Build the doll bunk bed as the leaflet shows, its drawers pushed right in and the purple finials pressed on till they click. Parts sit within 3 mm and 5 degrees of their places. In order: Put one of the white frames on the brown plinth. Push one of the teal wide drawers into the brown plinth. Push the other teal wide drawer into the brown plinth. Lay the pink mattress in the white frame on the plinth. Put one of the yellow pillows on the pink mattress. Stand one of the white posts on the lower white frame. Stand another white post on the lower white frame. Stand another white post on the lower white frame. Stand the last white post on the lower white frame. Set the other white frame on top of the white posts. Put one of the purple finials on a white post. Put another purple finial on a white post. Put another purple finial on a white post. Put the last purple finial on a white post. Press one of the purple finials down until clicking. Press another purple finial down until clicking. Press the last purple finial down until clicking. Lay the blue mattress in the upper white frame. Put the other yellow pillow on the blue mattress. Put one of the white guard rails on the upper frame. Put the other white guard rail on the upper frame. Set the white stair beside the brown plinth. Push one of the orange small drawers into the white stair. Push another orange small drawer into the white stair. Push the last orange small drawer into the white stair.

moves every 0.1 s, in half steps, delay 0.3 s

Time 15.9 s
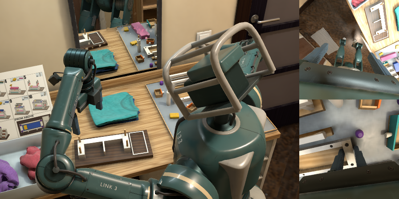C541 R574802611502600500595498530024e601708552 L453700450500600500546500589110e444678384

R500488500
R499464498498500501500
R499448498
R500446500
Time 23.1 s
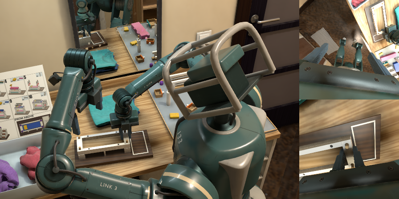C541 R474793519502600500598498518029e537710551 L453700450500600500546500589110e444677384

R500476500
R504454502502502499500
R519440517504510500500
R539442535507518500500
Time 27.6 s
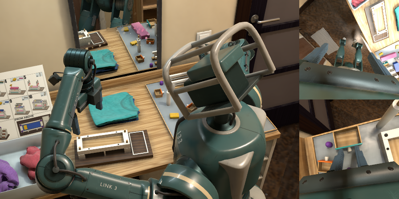C541 R596799624550585514528499404031e590711556 L453700450500600500546500589110e444677384

R500504500
hold
hold
hold
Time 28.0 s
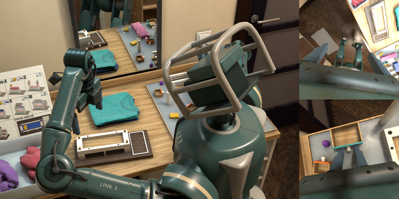C541 R596802624550585514528499404031e588712556 L453700450500600500546500589110e444677384

R500500500500500500470
hold
hold
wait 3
R500496500
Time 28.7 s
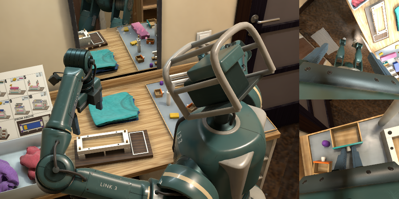C541 R596802624550585514528499404011e588712556 L453700450500600500546500589110e444677384

R500480500
R500460500
R500452500
R502458499
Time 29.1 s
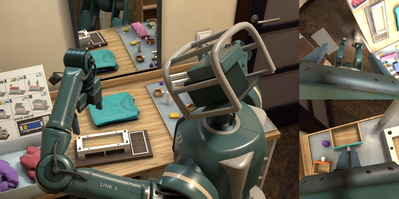C541 R596802624550585514528499404010e589712556 L453700450500600500546500589110e444677384

R502476499500500500500
R500492500
hold
R500500500
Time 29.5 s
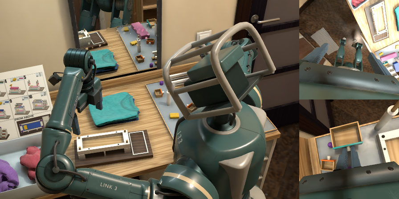C541 R596793623550585514528499404010e594709554 L453700450500600500546500589110e444677384

R496500498
R484496484500494500500
R465494467500486500500
R446490450500480500500
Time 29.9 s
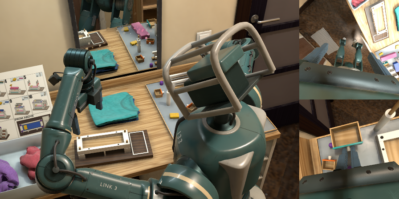C541 R596792623550586514528499404010e595709554 L453700450500600500546500589110e444677384

R432488438500474500500
R427488433500472500500
R426488432498472501500
R426488432497474499500
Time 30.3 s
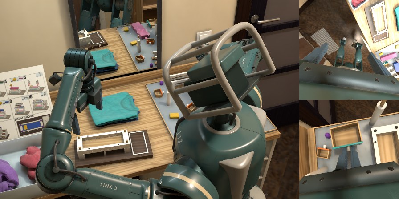C541 R587791615548585520539499408010e601707552 L453700450500600500546500589110e444677384

R425488430499474498500
R425490430500472500500
R425490430498472501500
R426488432498472501500
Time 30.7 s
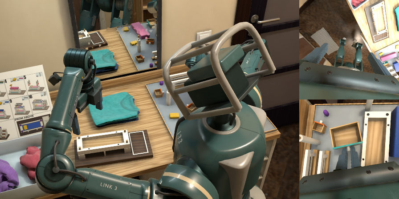C541 R569787599542585530560499420010e605707550 L453700450500600500546500589110e444677384

R428488431500474500500
R429488432499474498500
R432488438499476498500
R446490450500480500500
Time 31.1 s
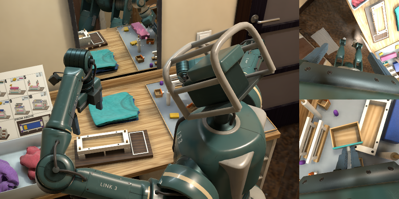C541 R553785584535585539575499434010e602707552 L453700450500600500546500589110e444677384

R462494466498486501500
R481496483498492501500
hold
hold
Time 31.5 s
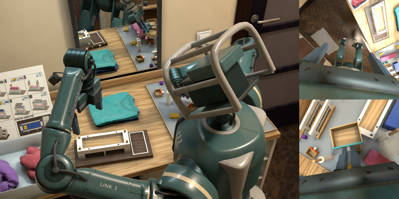C541 R542783573529585543584499445010e596707554 L453700450500600500546500589110e444677384

hold
B500502500
B500506500
B500513500
B499520500
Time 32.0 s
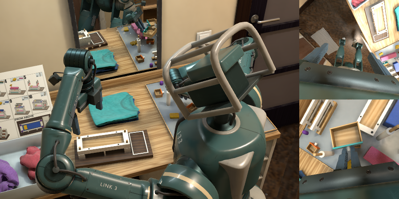C541 R540782572528586543585499447010e595708554 L453700450500600500546500589110e444677383

B499526501
B500530501
B500533501
B500534500
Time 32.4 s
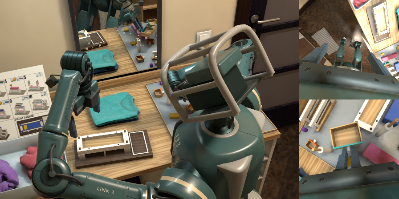C541 R538783568528586543585499447010e593708550 L451700446500600500546500589110e442677379

B500534501
R500500500 B500533501
B500530501
B500526500
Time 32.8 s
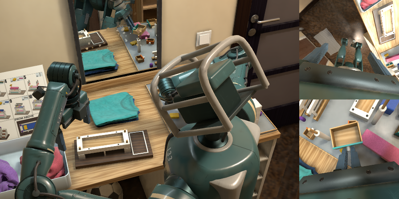C541 R530782554528586543585499447010e584708534 L444700432500600500546500589110e434677363

B500520500
B500514500
B500508500
hold
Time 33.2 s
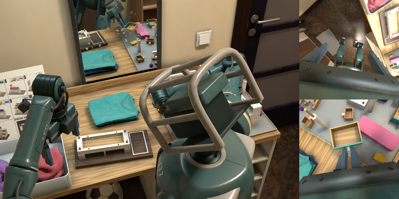C541 R524782543528586543585499447010e579708524 L438700420501600500546500589110e429677353

hold
hold
R484482484500494500500
R466466464500486500500
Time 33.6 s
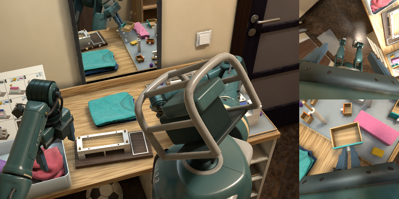C541 R523782540528586543585499447010e578708523 L437700418501600500546500589110e428677351

R444470442500478500500
R431486429500474500500
R425498421500472500500
R422500420500472500500
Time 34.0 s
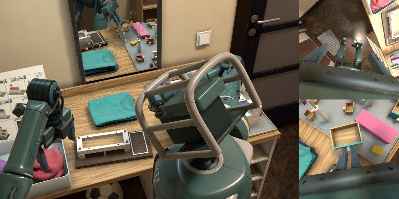C541 R518778535525586545588499453010e573708524 L437700418500600500546500589110e428677351

R421500418500472500500e398504508
R421500418500472500500
R422498420500472500500
R421500418500472500500
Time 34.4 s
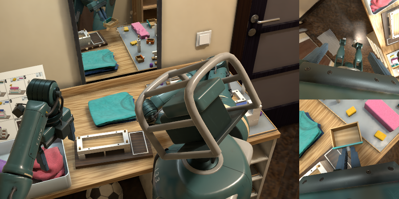C541 R501777518515586549596499473010e554710526 L437700418500600500546500589110e428677351

R422498420500472500500
R423500422498472501500e404504470
R427512424498472501500
R433526432500474500500
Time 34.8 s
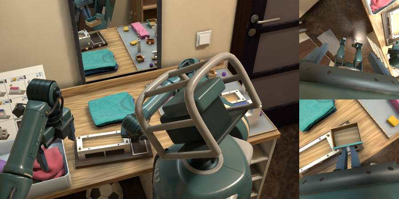C541 R484777500505585552600499493010e531712523 L437700418500600500546500589110e428677351

R453544453500480500500
R471556477498486501500
R486548503
R493532520
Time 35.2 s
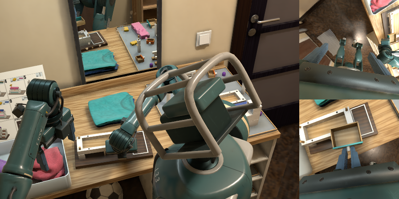C541 R469781485495585552599498513010e514716515 L437700418500600500546500589110e428677351

R498514517
hold
R500500500
hold
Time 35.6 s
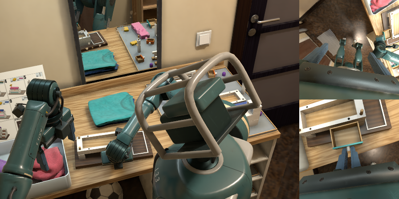C541 R466790486492586551599499517010e515719515 L437700418500600500546500589110e428677351

R500502500
R501516502
R499530503503500501500
R499536503503498501500
R499536503500496500500e497512495
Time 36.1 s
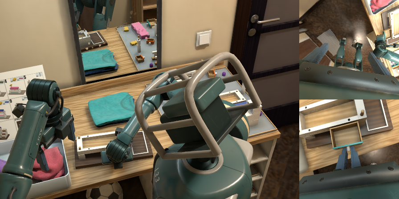C541 R466790486492586551599499517010e515720515 L437700418500600500546500589110e428677351

R502526503500494500500e500504500
R503514505500492500500
R501506509500494500500
R499502510
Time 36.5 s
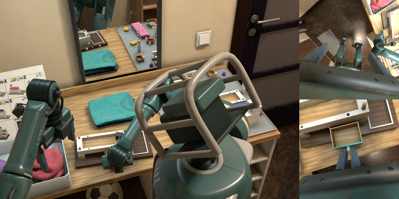C541 R466798487491585552598499519010e514722514 L437700418500600500546500589110e428678351

R501500509
R503500505
R499500505500506500500
R493500508500510500500
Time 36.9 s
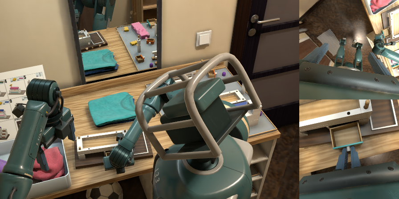C541 R466799489489585551598499522010e516722515 L437700418500600500546500589110e428678351

R492500518500508500500
R494500529
R493500536
R493500536
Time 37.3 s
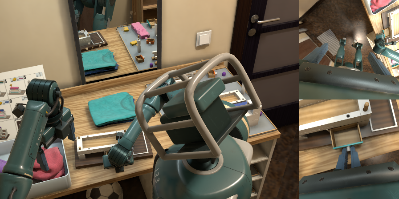C541 R466799490492585552598499518010e516722515 L437700418500600500546500589110e428678351

R493500536
R493500532
R496500525
R497500518
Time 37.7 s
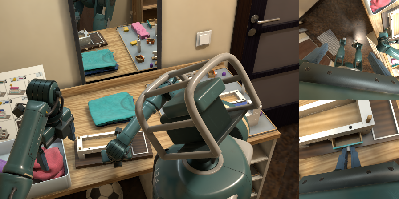C541 R464799498492585552599499517010e519721517 L437700418500600500546500589110e428678351

R499500510
R499500503
hold
hold
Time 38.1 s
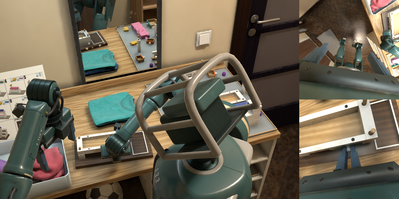C541 R463799502492585552598499517010e521720518 L437700418500600500546500589110e428678351

R500500500500500500515
R501500502500500500514
hold
hold
R500492493
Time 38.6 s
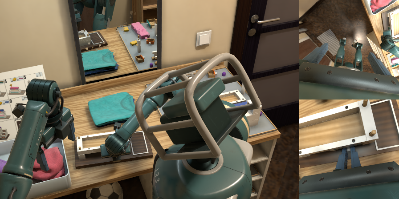C541 R463799503492585551599499517020e521720518 L437700418500600500546500589110e428678351

R502480483
R506458483497496499500e504472507
R512436498492486498500
R529430518486476496500
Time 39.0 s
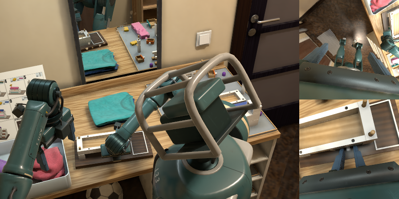C541 R464797501492585551599499517024e521719518 L437700418500600500546500589110e428678351

R550438531480468493500
R570454543475460489500
R582474550474456487500
R588490553474456487500
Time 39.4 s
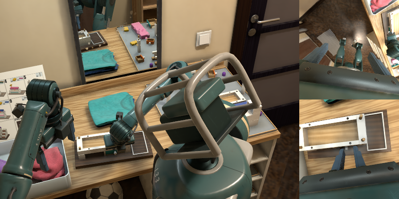C541 R470784504487590541594499533024e535710524 L437700418500600500546500589110e428677351

R593498553475456484500
R597502553477454481500
R602504553479454480500
R605504546480454477500
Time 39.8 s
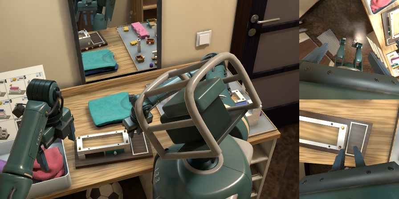C541 R489780514487597519579499562024e567706525 L437700418501600500546500589110e428677351

R610502539482452473500
R614502529485452474500
R617500523487452473500
R618500518490452471500e548502470
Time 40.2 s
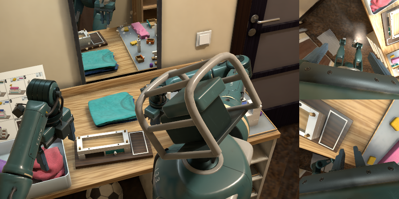C541 R511781524500600501553499585024e585706520 L437700418501600500546500589110e428677351

R620502512492452470500e547504469
R619502506494454469500e550502467
R621500502497454470500e550498462
R618502501499456470500e548496459
